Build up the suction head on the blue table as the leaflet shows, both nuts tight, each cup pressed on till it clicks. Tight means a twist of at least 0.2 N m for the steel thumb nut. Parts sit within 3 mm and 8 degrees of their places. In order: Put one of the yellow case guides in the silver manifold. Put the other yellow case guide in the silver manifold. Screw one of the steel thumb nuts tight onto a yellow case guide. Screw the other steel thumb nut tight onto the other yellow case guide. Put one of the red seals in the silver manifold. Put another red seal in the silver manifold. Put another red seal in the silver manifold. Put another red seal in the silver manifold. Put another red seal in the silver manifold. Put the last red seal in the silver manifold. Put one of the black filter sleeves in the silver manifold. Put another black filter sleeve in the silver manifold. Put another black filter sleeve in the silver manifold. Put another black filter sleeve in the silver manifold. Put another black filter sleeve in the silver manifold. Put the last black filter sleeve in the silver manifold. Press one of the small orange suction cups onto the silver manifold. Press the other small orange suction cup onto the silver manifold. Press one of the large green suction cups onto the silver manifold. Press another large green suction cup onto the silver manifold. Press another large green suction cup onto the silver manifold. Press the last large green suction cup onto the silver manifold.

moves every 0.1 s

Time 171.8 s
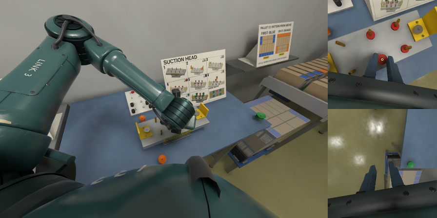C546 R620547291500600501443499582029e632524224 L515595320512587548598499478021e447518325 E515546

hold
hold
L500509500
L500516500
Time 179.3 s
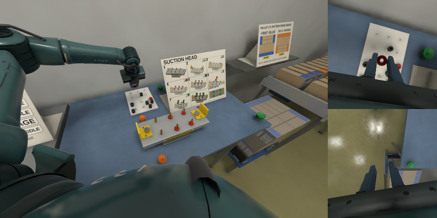C546 R620547291500600501443499582029e632524224 L459589383482588543591499542023e411521317 E515546

L528487452499487500500
L528489452499487501500e517486504
L528492452499488501500e523487506
L529495452500488501500e525489507
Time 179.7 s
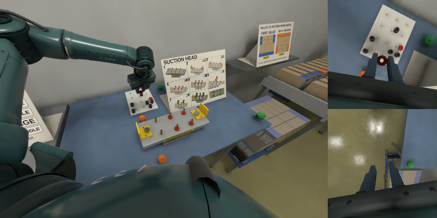C546 R620547291500600501443499582029e632524224 L471584362473588538582499558023e417515318 E515546

L529498452500488501500e529492508
L529501452500488501500e533494508
L529505452500488501500e537497508
L527508455501488501500e540499507
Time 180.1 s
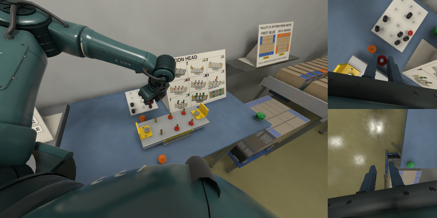C546 R620547291500600501443499582029e632524224 L482584344467588535572499570023e431512322 E515546

L520514465501490501500e534504506
L513518477500493500500
L506517489500496500500
L502512497
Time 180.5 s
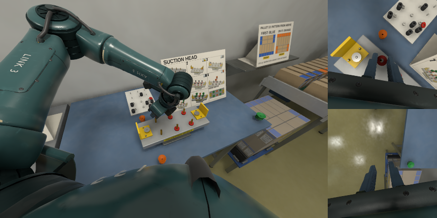C546 R620547291500600501443499582029e632524224 L489590330461587531562499579023e443515324 E515546

L500506499
hold
hold
hold
L500501501
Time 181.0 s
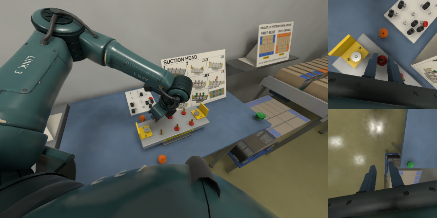C546 R620547291500600501443499582029e632524224 L489592330461587531561499579023e443516324 E515546

L499502501
L499503500
L500505500
L500505500
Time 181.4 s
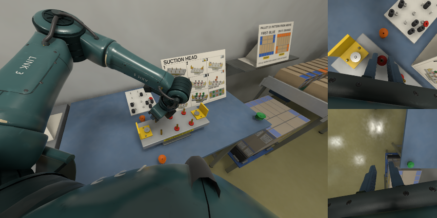C546 R620547291500600501443499582029e632524224 L489593330461587531561499579023e443516324 E515546

L500505500
hold
hold
hold
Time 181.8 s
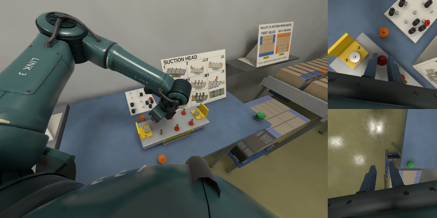C546 R620547291500600501443499582029e632524224 L489595330461587531561499579023e443517325 E515546

L500508500
L500516500
L500517500
L500513499
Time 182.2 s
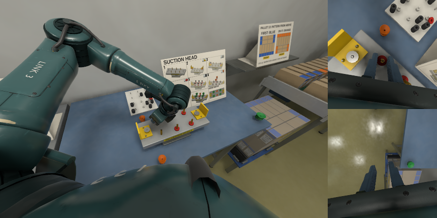C546 R620547291500600501443499582029e632524224 L489600330461587531561499579023e445520325 E515546

L500508500
L500504500500500500514
L500501500500500500509
hold
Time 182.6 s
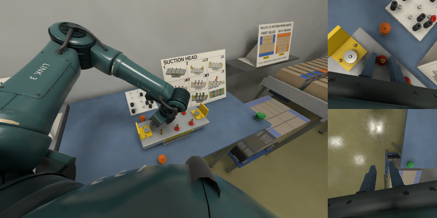C546 R620547291500600501443499582029e632524224 L489602330461587531561499579030e445522326 E515546

hold
hold
hold
hold
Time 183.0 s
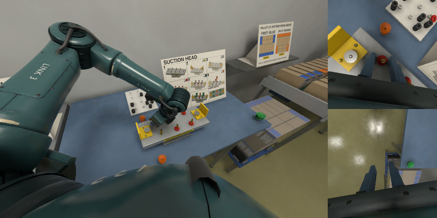C546 R620547291500600501443499582029e632524224 L489602330461587531561499579031e445522326 E515546

hold
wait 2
L501493499500499499500
L501486500500497497500
L493487510500493494500
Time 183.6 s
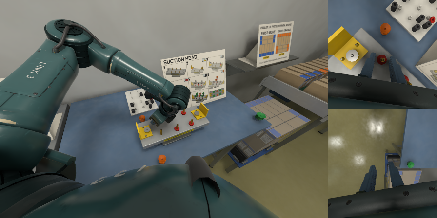C546 R620547291500600501443499582029e632524224 L489599330462587530560498580032e444520325 E515546

L483492523500489491496
L479496533500486489500
L480499539500485489500
L483500540500485489500
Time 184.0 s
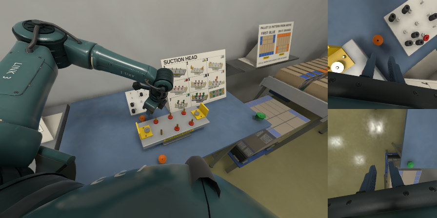C546 R620547291500600501443499582029e632524224 L481597343471593523542491590028e428521323 E515546

L485501541499484489500
L486502542499484490500e486506497
L488503542499484490500
L491503542498484490500
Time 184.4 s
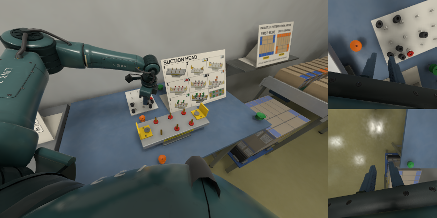C546 R620547291500600501443499582029e632524224 L475598361481597515516488598028e421524322 E515546

L494504543497483491500
L498507544497483491500
L502510542497484491500
L507517537497484492500
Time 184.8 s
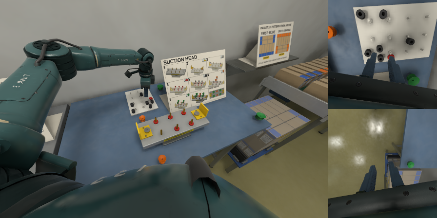C546 R620547291500600501443499582029e632524224 L474601380492599506489493599028e427531325 E515546

L511523530497485493500
L510523517497488495500
L506518506498492497500
L503510501
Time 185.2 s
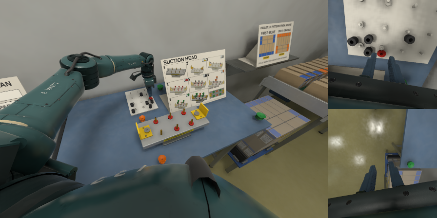C546 R620547291500600501443499582029e632524224 L477610389499600500471499596028e438540327 E515546

hold
hold
L501510500500500500500
L502519500
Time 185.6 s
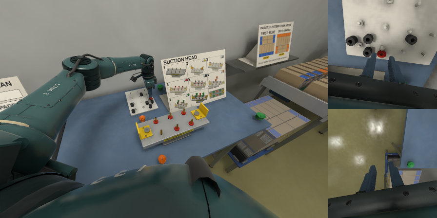C546 R620547291500600501443499582029e632524224 L477611389500600501470499595028e439541327 E515546

L502520500
L500514501
L499508500
L500503500
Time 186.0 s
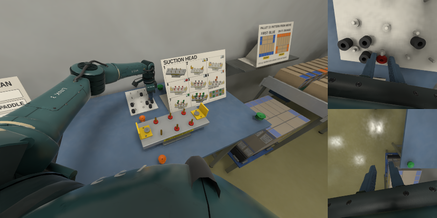C546 R620547291500600501443499582029e632524224 L478619389500600501470499595028e441545327 E515546

hold
L500501500500500500473
hold
hold
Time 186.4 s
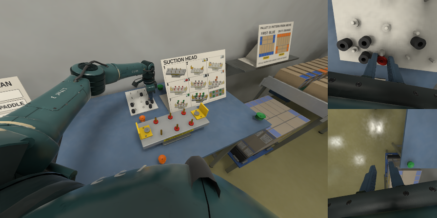C546 R620547291500600501443499582029e632524224 L478619389500600501470499595024e441545327 E515546

hold
hold
hold
L500491500
L500481499
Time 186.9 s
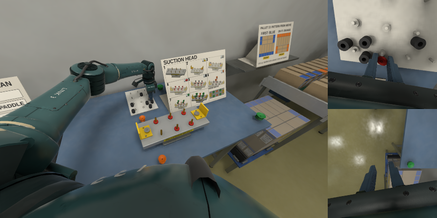C546 R620547291500600501443499582029e632524224 L478619389500600501470499596022e441544327 E515546

L497474496499504499500
L494474491498509499500
L493476482497513498500
L494479473496516498500
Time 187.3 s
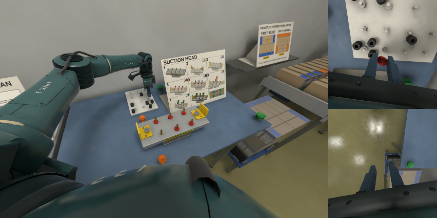C546 R620547291500600501443499582029e632524224 L476608386501600499479501598022e433538326 E515546

L496480468496517498500
L498482466496518497500
L502484466496518497500e478487492
L504485465497517497500
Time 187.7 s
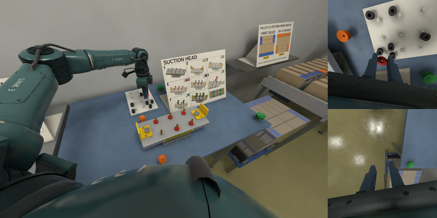C546 R620547291500600501443499582029e632524224 L475599370504600493509507599022e420532323 E515546

L506486465497517497500
L507487466496518497500
L509488466496518496500
L511488465497517496500
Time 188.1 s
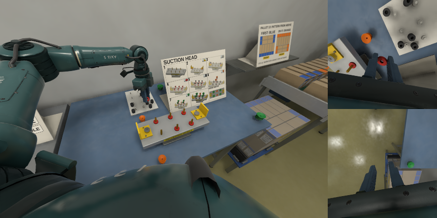C546 R620547291500600501443499582029e632524224 L478593355506599487536510593022e414529320 E515546

L511489465497517496500
L512490464497517495500
L512491465497517495500
L513491465497517495500
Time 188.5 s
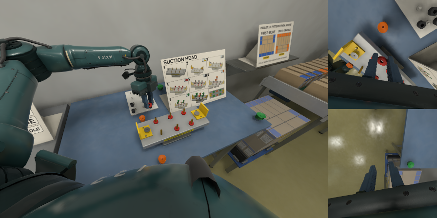C546 R620547291500600501443499582029e632524224 L483588340509598481559510580022e411528319 E515546

L515492465497517495500
L515494466497517494500
L517496466497517494500
L518499467498517494500
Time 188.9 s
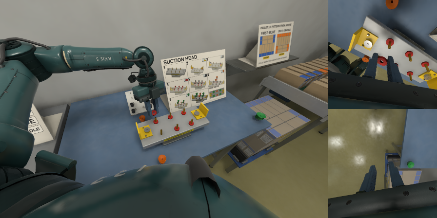C546 R620547291500600501443499582029e632524224 L490586325511596475578507562022e412529319 E515546

L519505469498516494500
L517511473498515494500
L512516482499513494500
L505517492499509496500e503508502
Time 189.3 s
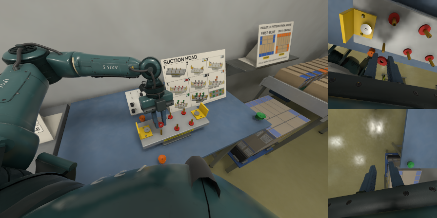C546 R620547291500600501443499582029e632524224 L496589314513595470590502544022e416532321 E515546

L502515497499505498500e501504501
L501510499e502503501
L500505500
hold
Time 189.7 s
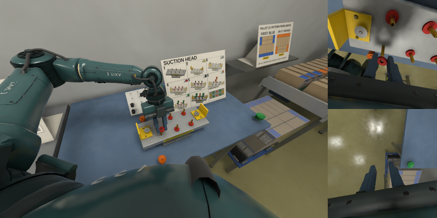C546 R620548291500600501443499582029e632524224 L497595312514594468593499538022e416535322 E515546

hold
hold
L500499500500500501500
L500500501499500503500
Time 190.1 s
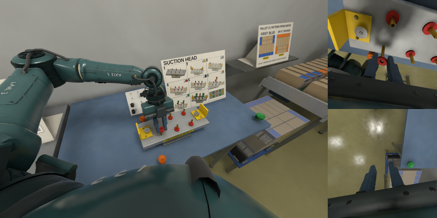C546 R620548291500600501443499582029e633524224 L497595312513594468593500538022e417535322 E515546

L499500501498500504500
L499500501498501504500
L500500500498501504500
L500500500499501504500
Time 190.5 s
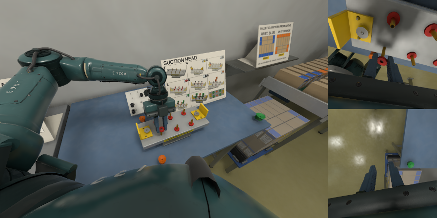C546 R620548291500600501443499582029e632524224 L497596313506594465593507537022e420535323 E515546

L500500501499501504500
L499500500498501504500
L499500500498500504500
L499500500498500504500
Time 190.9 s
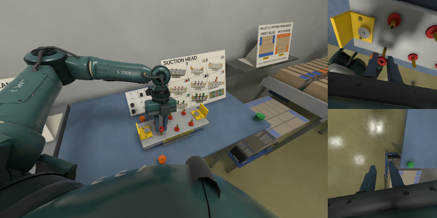C546 R620548291500600501443499582029e632524224 L497596313501593463592513536022e423534324 E515546

L500500501498501503500
L500500501498501503500
L499500500498501504500
L499500500499501504500
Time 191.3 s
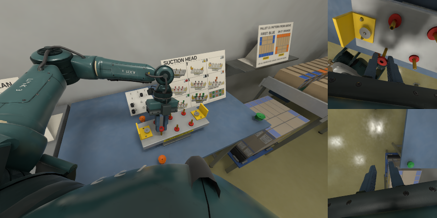C546 R620548291500600501443499582029e632524224 L497595313495592460592520534022e426534325 E515546

L499500500499501504500
L500500500498501504500
L500500501498500504500
L499501501499500503500
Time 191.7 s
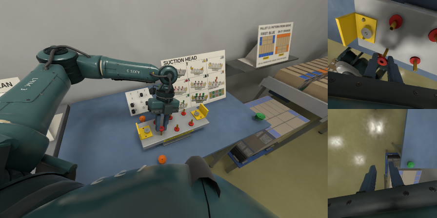C546 R620548291500600501443499582029e632524224 L496595313489590458591526533022e429534325 E515546

hold
hold
hold
L500501499500501503500
L500502499500501505500
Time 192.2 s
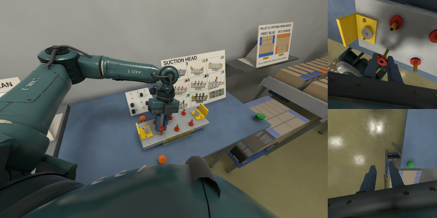C546 R620548291500600501443499582029e633524224 L496596313487590458590528532022e431534326 E515546

L500503500
L500504500
L500505500
L500505500
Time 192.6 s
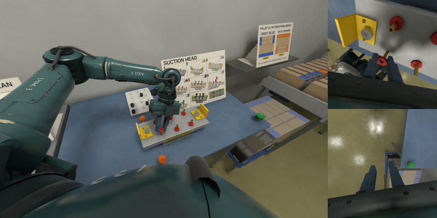C546 R620548291500600501443499582029e633524224 L496597313484590458590531532022e432534326 E515546

L500504501
hold
hold
hold
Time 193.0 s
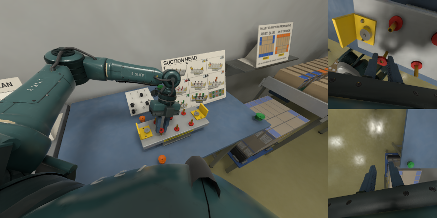C546 R620548291500600501443499582029e632524224 L496598313484589458590531532022e432535326 E515546

L500506501
L500510501
L500509501
L500505501500500500515
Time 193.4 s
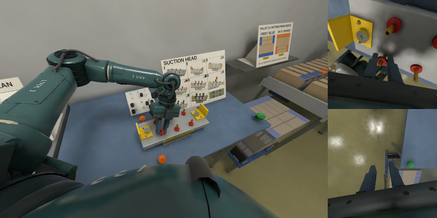C546 R620548291500600501443499582029e632524224 L496601313484589458590531532022e433536326 E515546

L500502501500500500510
hold
hold
hold
hold
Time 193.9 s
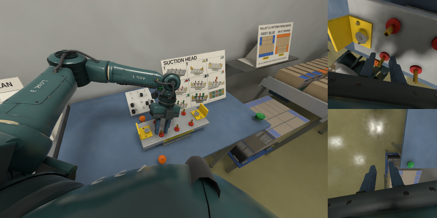C546 R620548291500600501443499582029e632524224 L496602313484589458590531532032e433537326 E515546

L501491506501501499500
L502482513502503498500
L499478526505505496500
L495480539507508494500
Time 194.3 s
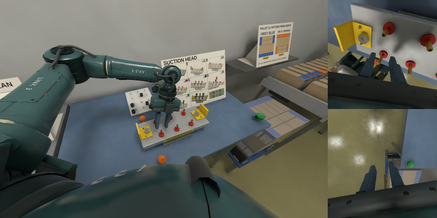C546 R620548291500600501443499582029e632524224 L497595319485592463592526529032e432533326 E515546

L489488548508509493500
L485498551509509493500
L482506552510510493500
L481512551510510493500
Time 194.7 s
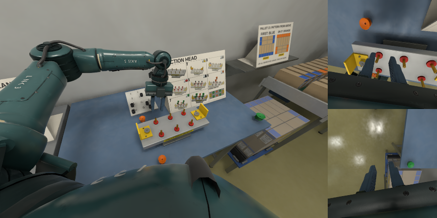C546 R620548291500600501443499582029e632524224 L492593338491596474597515519032e427532325 E515546

L481516549509510494500
L481519548510510495500
L482524545510510495500
L484528539510510495500
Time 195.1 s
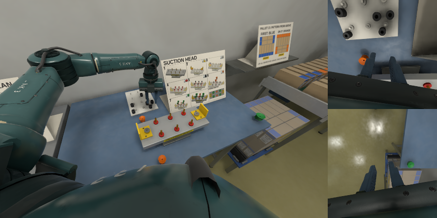C546 R620548291500600501443499582029e632524224 L483600360497599489600504505032e423536324 E515546

L489526527508507497500
L494521515506505498500
L499512505
L500504501
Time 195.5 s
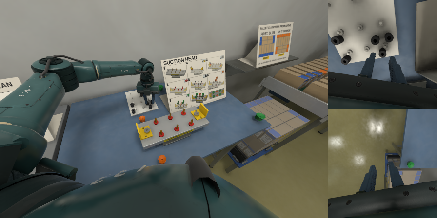C546 R620548291500600501443499582029e632524223 L479610370500600499600500496032e422540324 E515546

hold
hold
L501509500
L501517500
L500517500
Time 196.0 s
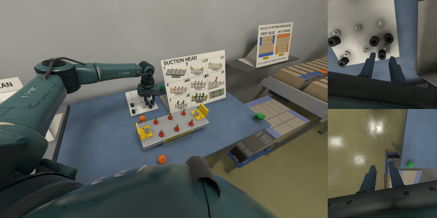C546 R620548291500600501443499582029e632524224 L479613370501600499600499496032e423542324 E515546

L500512500
L500507500
L500503500
hold
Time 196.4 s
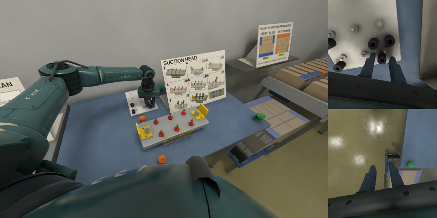C546 R620548291500600501443499582029e632524224 L479617370501600500600499496032e423544324 E515546

hold
L500500500500500500468
hold
hold
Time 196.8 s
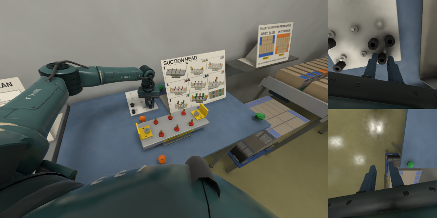C546 R620548291500600501443499582029e632524224 L479617370500600500600499496023e423544324 E515546

hold
hold
hold
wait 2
L499491499
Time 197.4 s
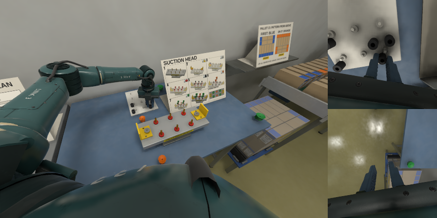C546 R620548291500600501443499582029e632524224 L479617370500600499600500495018e423544324 E515546

L498480497
L496469489e486482497
L496463479e481477493
L503461472
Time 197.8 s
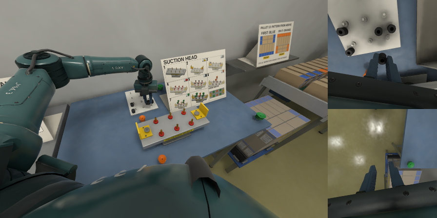C546 R620547291500600501443499582029e632524224 L478602364501600500600499496018e418536322 E515546

L513463468
L523468467499500500500
L532472470
L539477474
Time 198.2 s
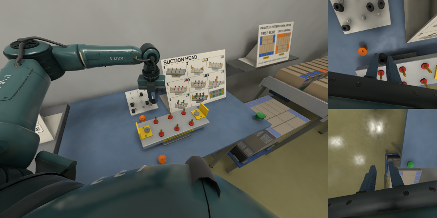C546 R620547291500600501443499582029e632524224 L489588350501600500600499496018e418529322 E515546

L543482478
L548487483
L552492488
L552499495
